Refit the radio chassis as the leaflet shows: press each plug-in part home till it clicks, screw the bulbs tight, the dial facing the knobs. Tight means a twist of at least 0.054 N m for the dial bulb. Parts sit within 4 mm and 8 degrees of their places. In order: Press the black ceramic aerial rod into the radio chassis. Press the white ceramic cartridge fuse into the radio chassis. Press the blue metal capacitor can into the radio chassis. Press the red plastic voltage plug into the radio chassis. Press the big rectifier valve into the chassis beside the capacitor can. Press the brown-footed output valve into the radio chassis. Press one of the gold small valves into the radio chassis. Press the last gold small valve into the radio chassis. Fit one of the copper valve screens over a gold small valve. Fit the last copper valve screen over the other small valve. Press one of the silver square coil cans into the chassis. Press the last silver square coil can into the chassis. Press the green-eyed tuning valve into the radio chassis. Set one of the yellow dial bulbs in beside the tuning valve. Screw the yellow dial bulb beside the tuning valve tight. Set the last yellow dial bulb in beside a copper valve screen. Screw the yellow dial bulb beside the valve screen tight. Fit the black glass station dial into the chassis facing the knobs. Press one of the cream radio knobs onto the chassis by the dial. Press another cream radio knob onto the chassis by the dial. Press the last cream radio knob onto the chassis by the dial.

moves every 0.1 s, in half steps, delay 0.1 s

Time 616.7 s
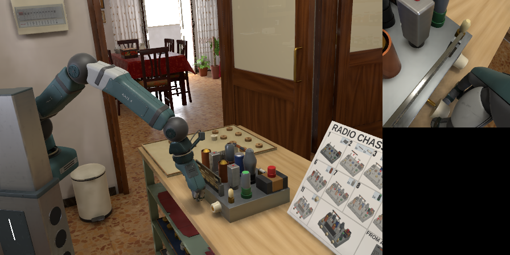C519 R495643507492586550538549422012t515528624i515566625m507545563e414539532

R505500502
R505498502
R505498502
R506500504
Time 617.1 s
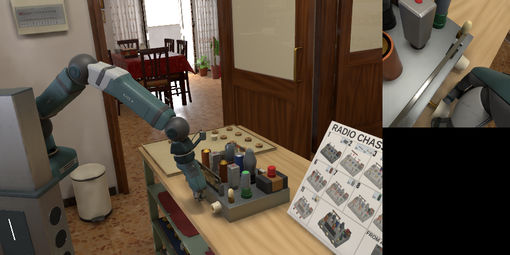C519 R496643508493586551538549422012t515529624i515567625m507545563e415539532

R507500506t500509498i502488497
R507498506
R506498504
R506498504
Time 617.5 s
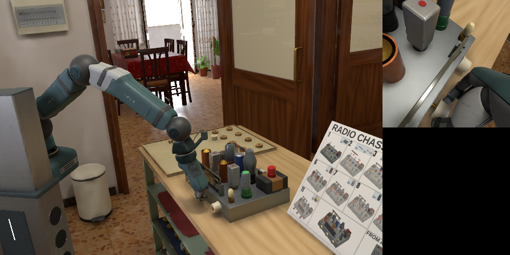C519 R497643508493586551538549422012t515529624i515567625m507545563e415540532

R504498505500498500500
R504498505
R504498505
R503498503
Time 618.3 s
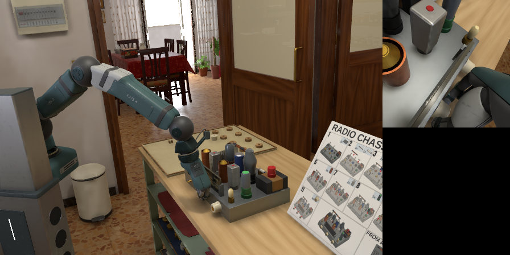C519 R499643509492586551538550422012t515529624i515567625m507545563e416541532

R503498503
R500500500
hold
hold
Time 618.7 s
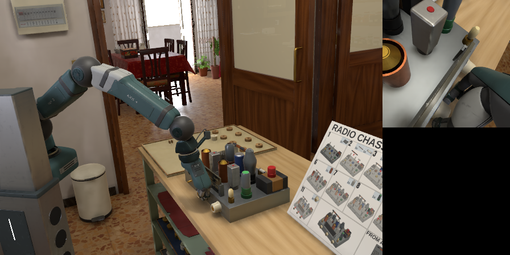C519 R499643509492586551538550422012t514529624i515567625m507545563e416541532

R501498502
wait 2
Rt503511497i503484495
R503500501t503520493i504476491m500500501
Rt504525491i505472489
R505500502t504526491i505471489
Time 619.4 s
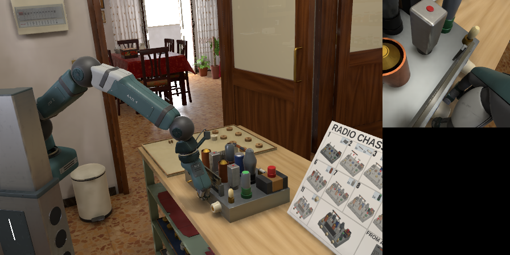C519 R499643509492586551538550422011t514530624i515566625m507545563e417541532

R506500504m500500499
R509500505
R509502507
R511502506
R512504508t506527490i502472488
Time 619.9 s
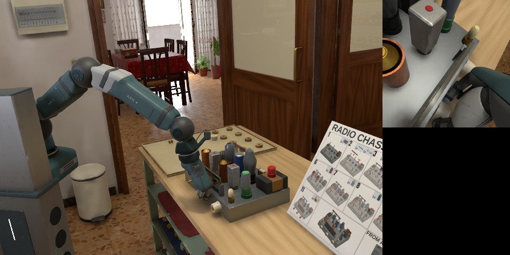C519 R499643509492586551538550422011t513529624i518566626m507545563e417542532

R514504507
R514504507
R512504508499498498500
R510504509t507527490
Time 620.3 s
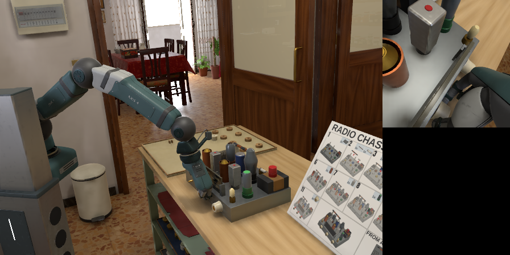C519 R500643509492586551538550422011t514529624i519565625m507545563e418543532

hold
hold
Rt508528490
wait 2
R507504506t508523492i500477491
R504502505t508520494i499480493
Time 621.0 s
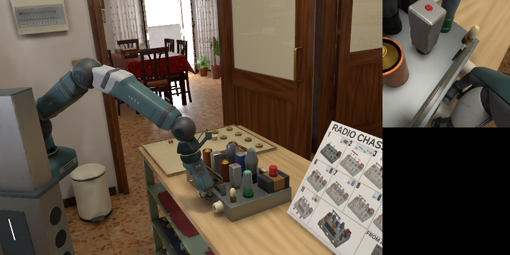C519 R500643509492586551539549422011t514529624i518565625m507545563e418543532

Rt509518495i500482494
R501502502500500500500t508516495i502485495
Rt507515496i502486496
R501500502t505514496i502487496
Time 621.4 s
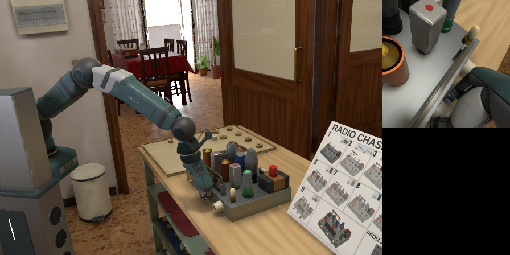C519 R500643509492586551539549422012t517528624i515566625m507545562e417542532

Rt504513497
Ri502488497
Rt504512497
hold
R500500500
Rt503512497
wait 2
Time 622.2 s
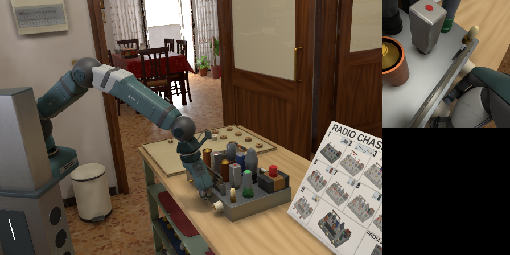C519 R500643509492586550539549422014t517527625i515567626m507545562e417542532

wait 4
Rt502511497
Rt501505499i501494499
Rt500499500i500501500
Rt500498500i500502500
Rt500496500i500504500
Rt500491500i500509500m500499503
Rt499492500i500507500m500499506
Rt499495500
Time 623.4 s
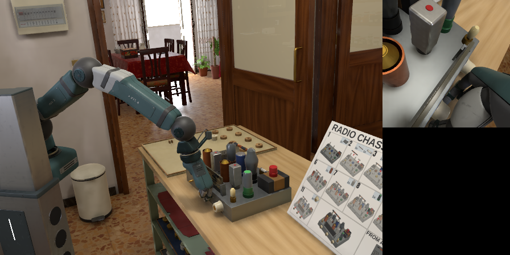C519 R500643509492586551539549422025t516520625i515575626m507544565e417542532

Rm499500506
Rt499500500m499500506
hold
Rm500500503
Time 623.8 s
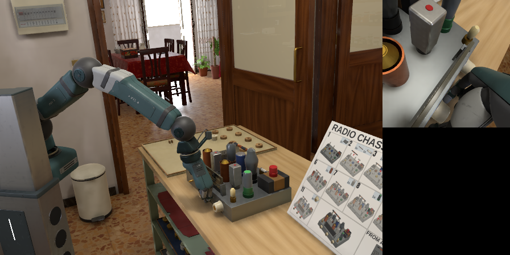C519 R500643509492586551539549422026t515518625i515576625m506544573e417542532

hold
hold
R487498495500502500500
R471496488500504500500
R458482492498506496500
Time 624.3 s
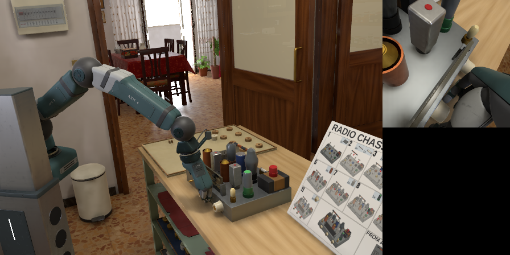C519 R498643509493586551538549422026t515518625i515576625m506544574e415540532

R453466502496506491500
R458444524493502483500
R465428545493498479500
R471426564492496475500
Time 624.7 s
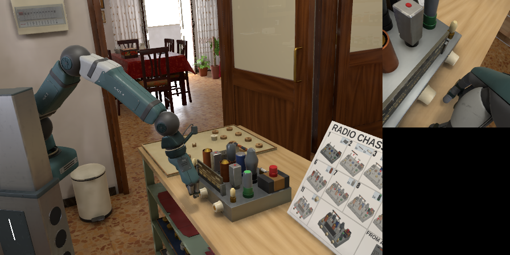C519 R490634511502588548540543419026t515518625i515576625m506544574e403526537

R478434576494494474500
R487448588496492476500
R498462598499490477500
R504474602500488478500
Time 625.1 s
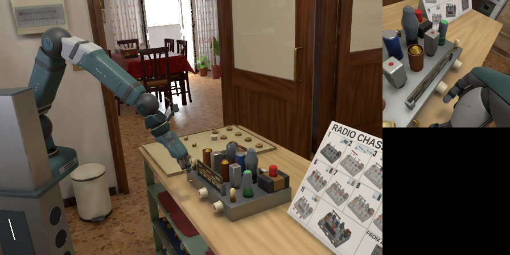C519 R486621528517588544551530420026t515518625i515576625m506544574e389515547

R506480604502488478500
R509484605504488479500
R510488606504488479500
R512492608506486478500
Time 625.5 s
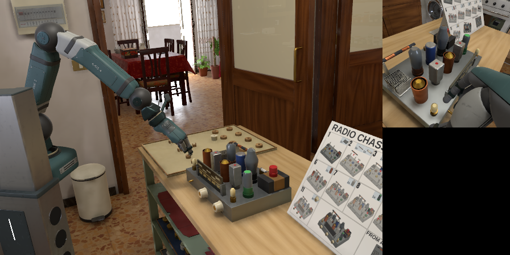C519 R488617549527584547563522425026t515518625i515576625m506544574e384513554

R515494609506486478500
R519498607508486482500
R524500605508486482500
R526502604508486484500
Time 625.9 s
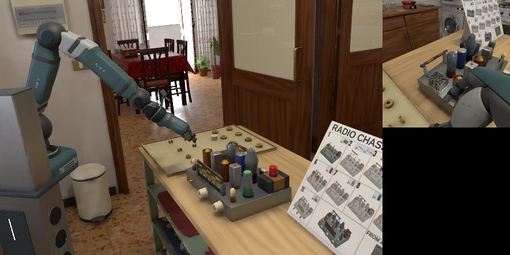C519 R492616571534577554573515433026t515518625i515576625m506544574e386514559

R526508604509486485500
R534514601509486485500
R540520600509486485500
R540520600508488488500
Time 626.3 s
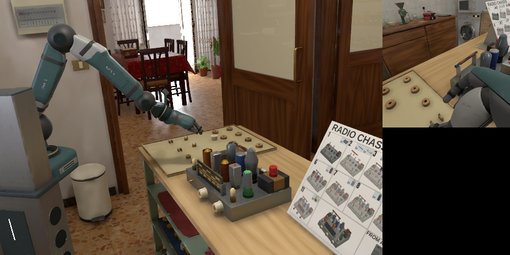C519 R498617593536570561581509442026t515518625i515576625m506544574e395518566

R538520601509488490500
R537520599508488488500
R539522599510488487500
R540524596511490489500
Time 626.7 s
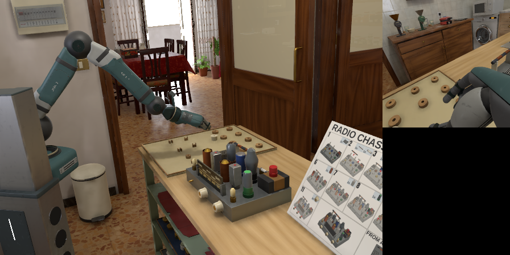C519 R506621614536563569586506450026t515518625i515576625m506544574e405526574

R541526593509490490500
R538528590511492489500
R533534584513494490500
R523548560513496490500
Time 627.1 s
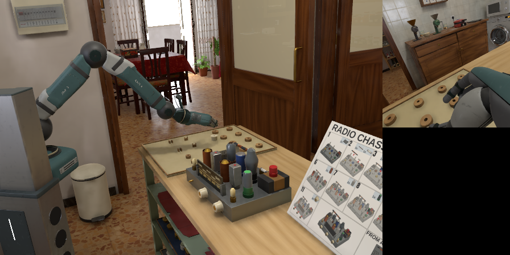C519 R515626634535555576590503456026t515518625i515576625m506544574e413538583

R515560535511500491500
R508556514510502494500
R503540501508502494500
R498522496
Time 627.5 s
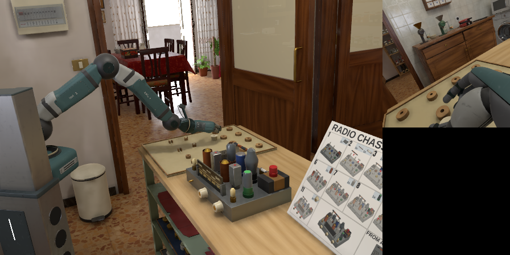C519 R517637641538547580590501457026t515518625i515576625m506544574e420548587

hold
hold
R502500499
hold
R500504500
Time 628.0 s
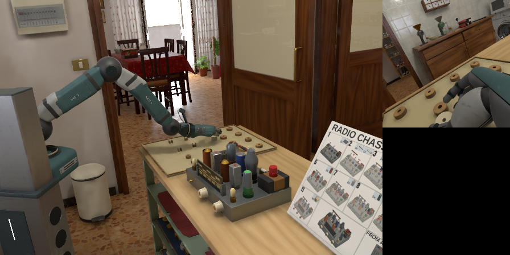C519 R517639641538546580590501457026t515518625i515576625m506544574e420549587

R498508501
R498510501
R500510500
R499512498
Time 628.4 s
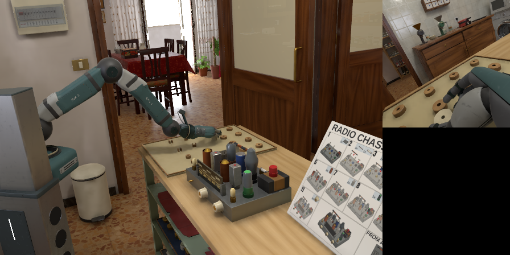C519 R517641641538546580590501457026t515518625i515576625m506544574e421550588

R497512499
R498512501
R500510500
R500510500
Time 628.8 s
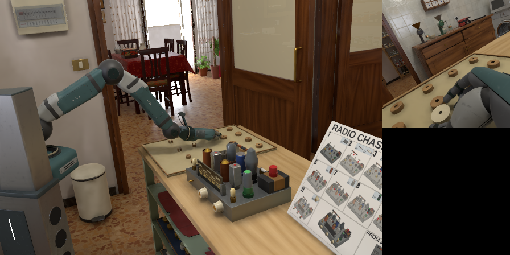C519 R517643641538546580590501457026t515518625i515576625m506544574e421552588

R500508500
R500506500
hold
hold
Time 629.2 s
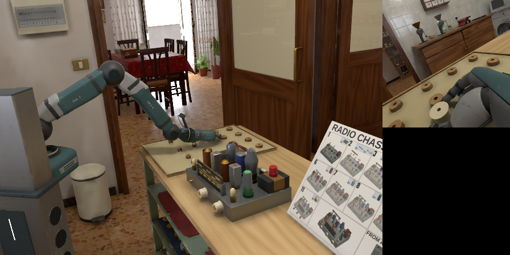C519 R517645641538546580590501457026t515518625i515576625m506544574e422553588

hold
R501500502t500506500i500495500
hold
R501500502t500505500i500495500
Rt500505500i500494500
Rt500505500i500494500
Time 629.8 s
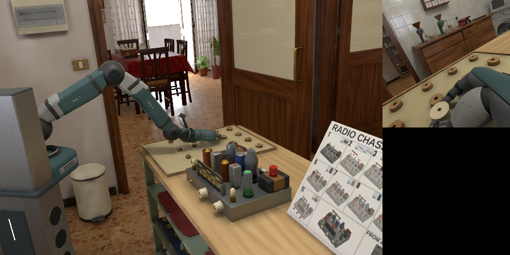C519 R517645641538546580590501457018t515524625i515571626m506544574e422553589

Rt500505500i500494500
Rt500503499i500496499
Rt500506498i501493498m500500498
Rt501510497i502489497m500500497
